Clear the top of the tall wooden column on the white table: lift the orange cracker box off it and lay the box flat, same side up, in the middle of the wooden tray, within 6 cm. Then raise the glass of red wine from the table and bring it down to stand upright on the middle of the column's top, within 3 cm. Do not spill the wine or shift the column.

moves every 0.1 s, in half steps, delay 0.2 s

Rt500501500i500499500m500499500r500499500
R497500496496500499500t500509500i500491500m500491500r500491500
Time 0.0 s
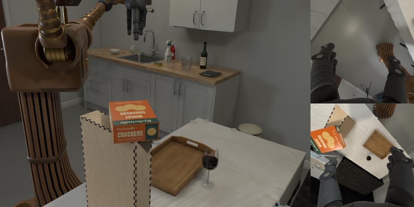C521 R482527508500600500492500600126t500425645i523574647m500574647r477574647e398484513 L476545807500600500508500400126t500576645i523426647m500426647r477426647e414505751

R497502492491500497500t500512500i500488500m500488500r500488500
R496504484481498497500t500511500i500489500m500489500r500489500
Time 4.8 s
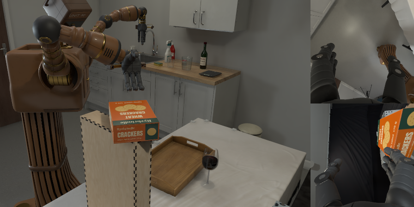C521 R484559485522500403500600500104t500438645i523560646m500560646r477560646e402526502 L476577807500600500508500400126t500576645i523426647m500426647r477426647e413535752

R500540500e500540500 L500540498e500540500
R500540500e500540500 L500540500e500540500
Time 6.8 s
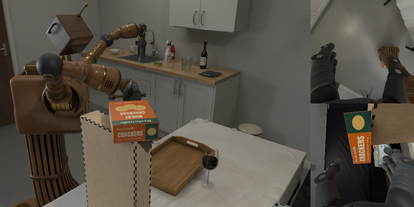C521 R484589485522500403500600500103t500439645i523560646m500560646r477560646e401558502 L476608807500600500508500400126t500576645i523426647m500426647r477426647e413567751

R512502444t500502500i500495500m500495500r500495500
R509500464t500505499i500496499m500496499r500496499 L500500500
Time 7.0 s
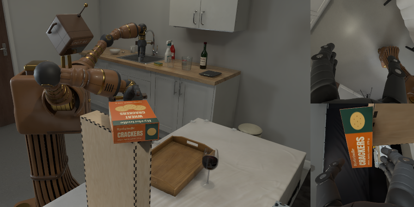C521 R486589478522501403500600501091t500445646i523554647m500554647r477554647e400565496 L476608807500600500508500400126t500576645i523426647m500426647r477426647e413567751

R504498485t500499499i500497500m500497500r500497500
Rt500501499i500498500m500498500r500498500
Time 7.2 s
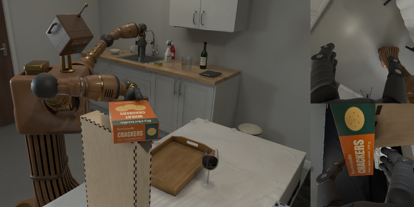C521 R487590472522501403500600501085t500448646i523551647m500551647r477551647e399574490 L476607807500600500508500400126t500576645i523426647m500426647r477426647e414567751

Rt500501500
Rt500504500i500497500m500497500r500497500
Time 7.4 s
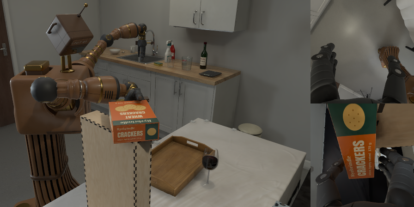C521 R488590471522501403500600501083t500449645i523550647m500550647r477550647e399577488 L476607807500600500508500400126t500576645i523426647m500426647r477426647e414568751

Rt500502500i500497500m500497500r500497500
Rt500510500i500489500m500489500r500489500
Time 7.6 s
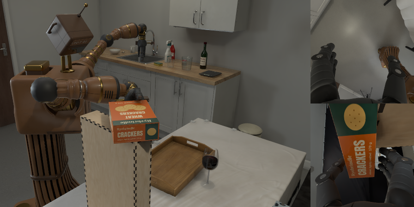C521 R487589471522501403500600501082t500449645i523549647m500549647r477549647e399578488 L476608807500600500508500400126t500576645i523426647m500426647r477426647e414568751

Rt500510500i500488500m500488500r500488500
Rt500510500i500488500m500488500r500488500
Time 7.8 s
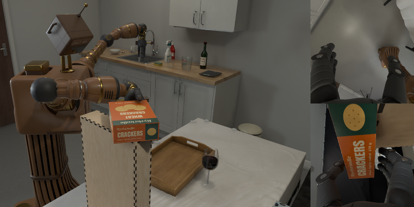C521 R487590471522501403500600501078t500451645i523547647m500547647r477547647e399578488 L476607807500600500508500400126t500576645i523426647m500426647r477426647e414568751

Rt500507500i500489500m500489500r500489500
Rt500501500i500495500m500495500r500495500
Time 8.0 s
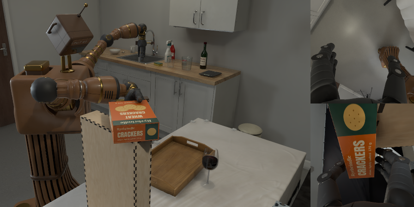C521 R487589471522500403500600500064t500457645i523539647m500539647r477539647e399578488 L476608807500600500508500400126t500576645i523426647m500426647r477426647e414568751

Rt500498500i500495500m500495500r500495500
Rt500504499i500499499m500499499r500499499
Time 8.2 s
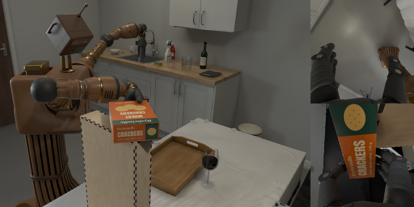C521 R487589471522500403500600500057t500459645i523534647m500534647r477534647e399578488 L476608807500600500508500400126t500576645i523426647m500426647r477426647e414568751

Rt500511498i500497499m500497499r500497499
Rt500517497i500495499m500495499r500495499
Ri500494499m500494499r500494499
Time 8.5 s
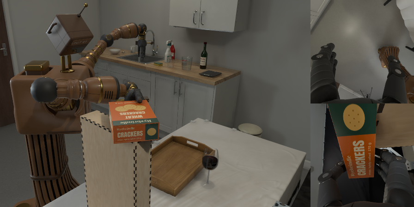C521 R487590471522501403500600500056t500458645i523532647m500532647r477532647e399578488 L476608807500600500508500400126t500576645i523426647m500426647r477426647e414568751

Rt500515498i500492499m500492499r500492499
hold
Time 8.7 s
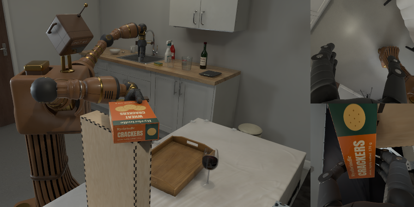C521 R487590471522500403500600500054t500461645i523533646m500533646r477533646e399578488 L476607807500600500508500400126t500576645i523426647m500426647r477426647e414568751

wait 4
R500498502
hold
hold
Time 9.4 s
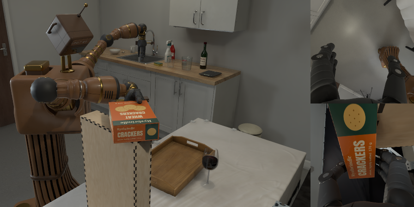C521 R487590471522501403500600501053t500461645i523532646m500532646r477532646e399578488 L476608807500600500508500400126t500576645i523426647m500426647r477426647e414568751

hold
R500488500
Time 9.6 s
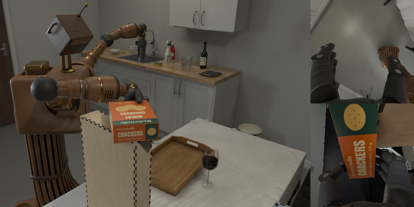C521 R488589471522501403500600501053t500461645i523532647m500532646r477532646e399577489 L476607807500600500508500400126t500576645i523426647m500426647r477426647e414568751

R500474500
R500456500
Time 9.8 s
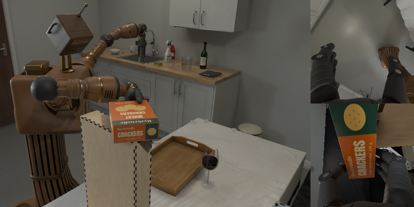C521 R488589471522501403500600501053t500461645i523532647m500532647r477532646e399577489 L476608807500600500508500400126t500576645i523426647m500426647r477426647e414568751

R500442500502498502500 L498500502
R506442499509492505500
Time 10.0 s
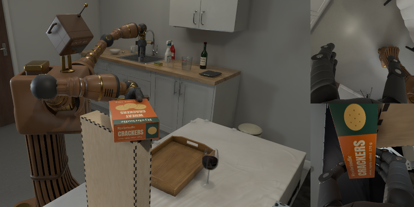C521 R488587471522501403500600501053t500461645i523532647m500532647r477532646e399574490 L476607807500600500508500400126t500576645i523426647m500426647r477426647e414568751

R512450496517484507500
R518458497524476511500
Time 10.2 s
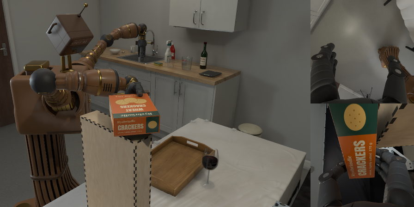C521 R488581471523502403499600502053t500461645i523532647m500532647r477532646e397569493 L476607807500600500508500400126t500576645i523426647m500426647r477426647e414568751

R524464500526470512500
R532468511524464511500
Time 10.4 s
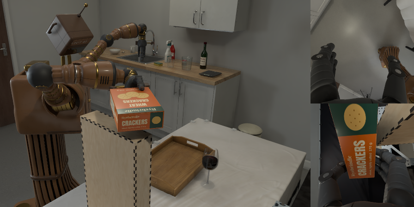C521 R489576470528509404496600508053t500461645i523532647m500532647r477532646e393565495 L476608807500600500508500400126t500576645i523426647m500426647r477426647e414568751

R538476523520460509500
R539492532513460506500
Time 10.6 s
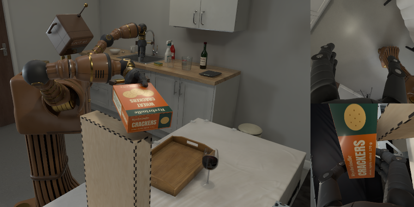C521 R492573470537520409490598518053t500461645i523532647m500532647r477532646e389563496 L476607807500600500508500400126t500576645i523426647m500426647r477426647e414568751

R538514539509462505500
R534542549507466503500
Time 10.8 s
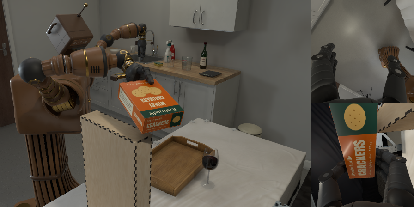C521 R497570473549529418484596524053t500461645i523532647m500532647r477532646e386562497 L476607807500600500508500400126t500576645i523426647m500426647r477426647e414568751

R529564558504470501500
R523584559502476502500
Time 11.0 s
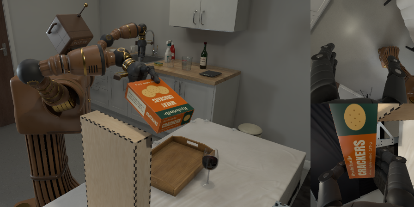C521 R500571476557532424480595525053t500461645i523532647m500532647r477532646e385564496 L476608807500600500508500400126t500576645i523426647m500426647r477426647e414568751

R513594557500484502500 L498498500
R506600554500488500500 L498498500
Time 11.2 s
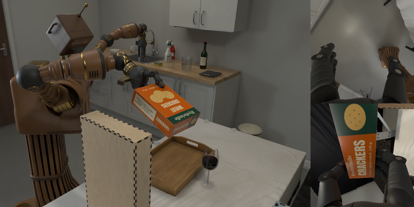C521 R505579484567535435475594525053t500461645i523532647m500532647r477532646e386569492 L477608807500600500508500400126t500576645i523426647m500426647r477426647e414568751

R506604550500492500500 L504500499
R505606546500496500500
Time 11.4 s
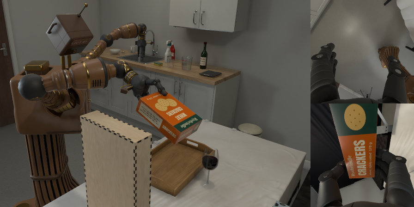C521 R507589490571536439473593523053t500462645i523532647m500532647r477532646e389577487 L476607807500600500509500400126t500576645i523426647m500426647r477426647e413568751

R503606544498496500500
R499604547498494500500
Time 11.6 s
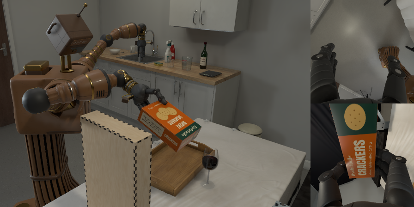C521 R507600496573536442472593523053t500462645i523532647m500532647r477532646e394589483 L476607807500600500508500400126t500576645i523426647m500426647r477426647e414568751

R499600545498492502500
R498580537500492502500e516572496
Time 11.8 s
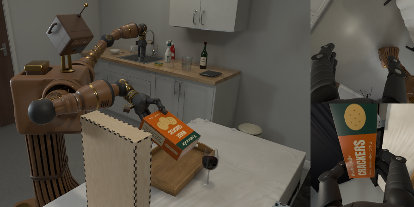C521 R508609499574536443472593522053t500462645i523532647m500532647r477532646e398599481 L477607807500600500508500400126t500576645i523426647m500426647r477426647e414568751

R497558531500492502500e510566497
R498548527500492502500e506574497
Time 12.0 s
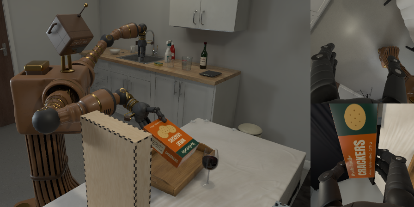C521 R508621504575536444471593521053t500462645i523532647m500532647r477532646e400605480 L476607807500600500508500400126t500576645i523426647m500426647r477426647e414568751

R498554529501488504500e507574503
R498566543501484508500e501566504 Le502504500
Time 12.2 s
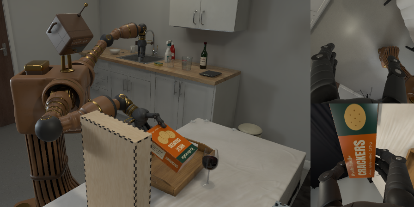C521 R508630509577537448469593521053t500462645i523532647m500532647r477532646e402613479 L476608807500600500508500400126t500576645i523426647m500426647r477426647e413567752

R498574553502476510500e497554507
R498578563504470514500e495544507 L500498500
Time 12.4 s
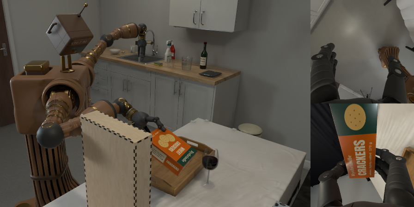C521 R508636512578538451467592520053t500462645i523532647m500532647r477532646e402622480 L476608807500600500508500400126t500576645i523426647m500426647r477426647e414568751

R497578571504464516500e490536503
R500568577504458514500
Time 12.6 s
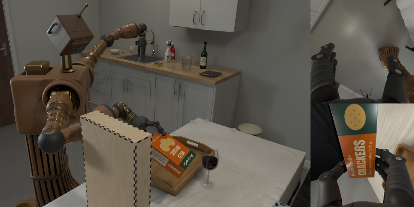C521 R508644518581542458462591517053t500462645i523532647m500532647r477532646e402628480 L476607807500600500508500400126t500576645i523426647m500426647r477426647e414567751

R500558581503456510500
R499546583505454505500
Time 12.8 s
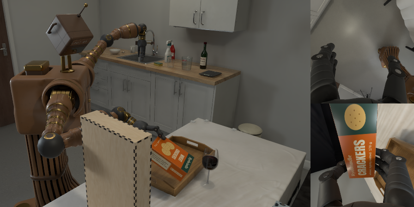C521 R508653526583547469455588513053t500462645i523532647m500532647r477532646e401632481 L476608807500600500508500400126t500576645i523426647m500426647r477426647e414568751

R497534585506452501500
R493524588508452497500
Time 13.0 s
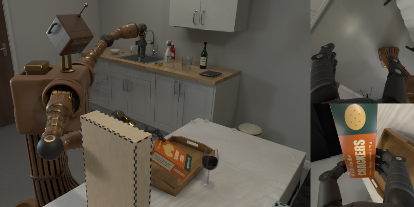C521 R508659532584550480450586509053t500462645i523532647m500532647r477532646e400636481 L476607807500600500508500400126t500576645i523426647m500426647r477426647e414568751

R491514588507454493500
R487508587506454489500
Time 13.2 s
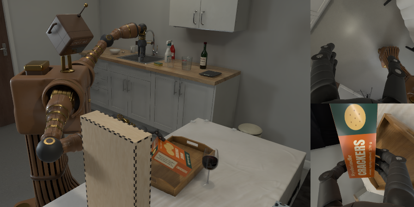C521 R507665544585552500448585500053t500462645i523532647m500532647r477532646e399638481 L476607807500600500508500400126t500576645i523426647m500426647r477426647e414568751

R486506583506456485500
R487508575506458485500
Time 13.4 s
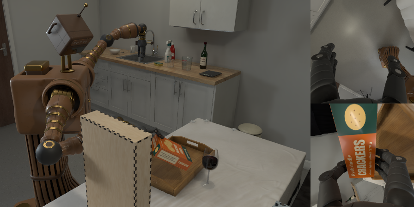C521 R506667554585550516450587493053t500462645i523532647m500532647r477532646e397643483 L476608807500600500508500400126t500576645i523426647m500426647r477426647e414568751

R493510562504464485500
R505514546502474486500
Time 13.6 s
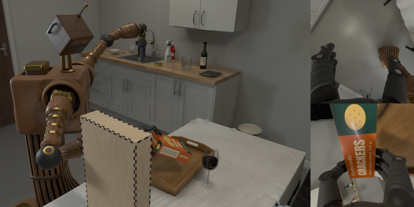C521 R505667563584545531456589487053t500462645i523532647m500532647r477532646e395651485 L476607807500600500508500400126t500576645i523426647m500426647r477426647e414568751

R522520535502482490500
R536528527501486494500
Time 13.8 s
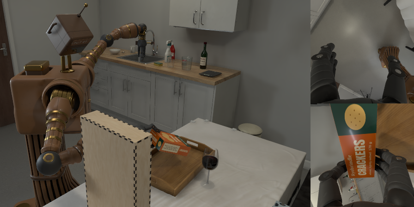C521 R504669571581541543463591483053t500462645i523532647m500532647r477532646e393660489 L476607807500600500508500400126t500576645i523426647m500426647r477426647e414568751

R544536524499490496500
R547544519498494498500
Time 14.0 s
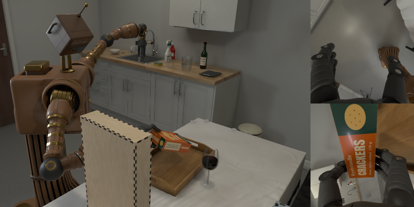C521 R506671575579537549468593482053t500462645i523532647m500532647r477532646e393673498 L476607807500600500508500400126t500576645i523426647m500426647r477426647e414568751

R543552516498496500500
R526560510
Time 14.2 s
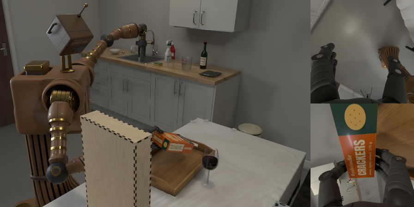C521 R511675577578536552470593481053t500462645i523532647m500532647r477532646e395685509 L477608807500600500508500400126t500576645i523426647m500426647r477426647e414568751

R507560503500498498500
R496548499
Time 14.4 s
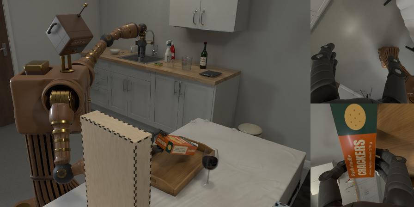C521 R516681579577537553470593479053t500462645i523532647m500532647r477532646e397692519 L476607807500600500508500400126t500576645i523426647m500426647r477426647e414568751

R496534499
R498524498
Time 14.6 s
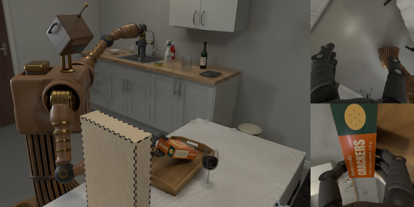C521 R517686579576537553470593479053t500462645i523532647m500532647r477532646e395695523 L477608807500600500508500400126t500576645i523426647m500426647r477426647e414568751

R500518500
R500510498
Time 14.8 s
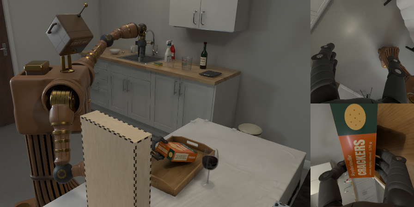C521 R517692579576536554470593479053t500462645i523532647m500532647r477532646e394696525 L476607807500600500508500400126t500576645i523426647m500426647r477426647e414568751

hold
R498500498
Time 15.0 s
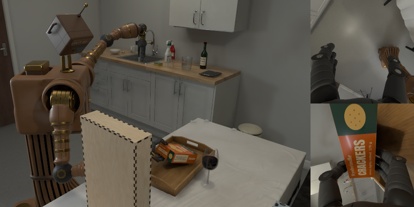C521 R517694579576536553470593479053t500462645i523532647m500532647r477532647e393696526 L476608807500600500508500400126t500576645i523426647m500426647r477426647e414568751

hold
R500500500t500509499i500494499m500494499r500495499
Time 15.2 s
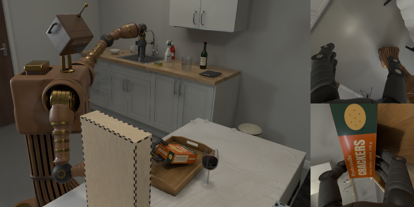C521 R517694579576536553471593479053t500462645i523532647m500532647r477532647e392696526 L476608807500600500508500400126t500576645i523426647m500426647r477426647e414568751

Rt500502500i500499500m500499500r500499500
Rt500499500i500501500m500501500r500501500
Rt500498500i500503500m500503500r500503500
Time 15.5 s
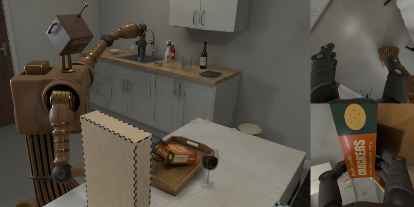C521 R517695579577536553471593479053t500461645i523532647m500532647r477532647e392696526 L476608807500600500508500400126t500576645i523426647m500426647r477426647e414568751

Rt500497500i500504500m500504500r500504500
Rt500495500i500507500m500507500r500507500
Rt500487500i500517500m500517500r500517500
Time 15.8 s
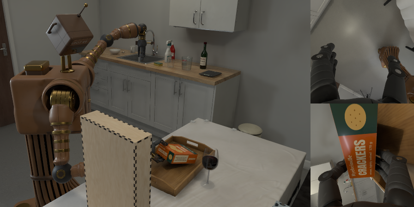C521 R517695579577536553471593479057t500460645i523534647m500534647r477534647e392696526 L476607807500600500508500400126t500576645i523426647m500426647r477426647e414568751

Rt500479500i500525498m500524498r500524498
Rt500478500i500532497m500529497r500529497
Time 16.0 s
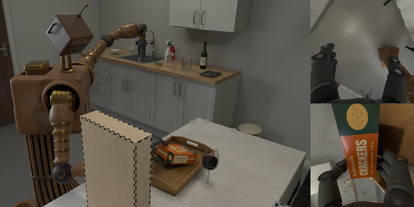C521 R517695579576536553471593479060t500459645i523536647m500536647r477536647e392696526 L476608807500600500508500400126t500576645i523426647m500426647r477426647e414568751

Rt500485500m500524496r500524496
Ri500507499m500520496r500520496
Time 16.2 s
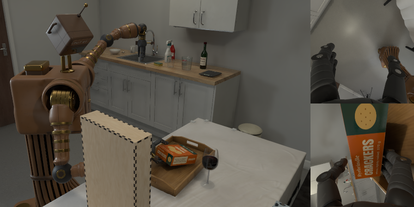C521 R517695579576536553471593479075t500453645i523546647m500546647r477546647e392696526 L476608807500600500508500400126t500576645i523426647m500426647r477426647e414568751

Ri500496501
Ri500492502m500495502r500496502
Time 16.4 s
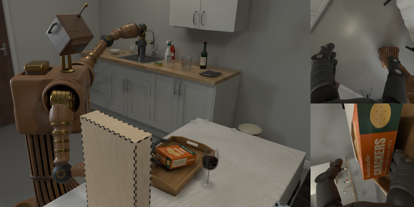C521 R517695579576536553471593479106t500439645i523565646m500564645r477564645e392696526 L476608807500600500508500400126t500576645i523426647m500426647r477426647e414568751

Ri500493503m500488504r500488504 L496498501
R496500499i500494502m500488504
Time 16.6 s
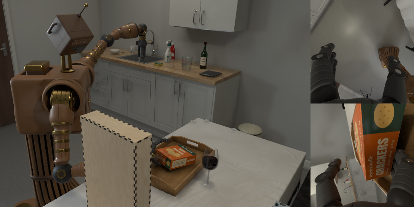C521 R517695579576536553470593479123t500436645i523569645m500577643r477577643e392696526 L477608807500600500508500400126t500576645i523426647m500426647r477426647e414568751

R491508493i500495501m500493502r500492502
R484512486
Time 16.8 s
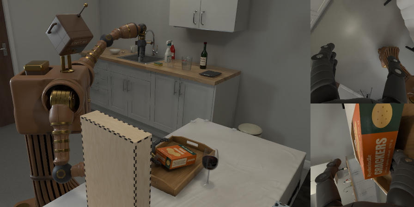C521 R517695579576536553471593479120t500436645i523567646m500574644r477574644e392696526 L476607807500600500509500400126t500576645i523426647m500426647r477426647e413568751

R473510480
R466504477
